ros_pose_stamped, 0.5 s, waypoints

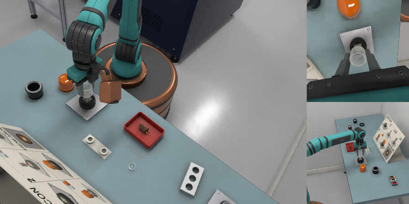R 555 353 91, 0 0 -100, -98 -18 0, 39. Camera 876 900 854, -49 -38 -78, -74 65 15
pose: {position: {x: 0.5548, y: 0.3533, z: 0.0909}, orientation: {x: -0.769, y: 0.639, z: -0.002, w: 0.001}}
gripper: {position: 0.0394}

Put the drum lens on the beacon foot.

pose: {position: {x: 0.5541, y: 0.3534, z: 0.0742}, orientation: {x: -0.769, y: 0.639, z: -0.002, w: 0.001}}
gripper: {position: 0.0366}
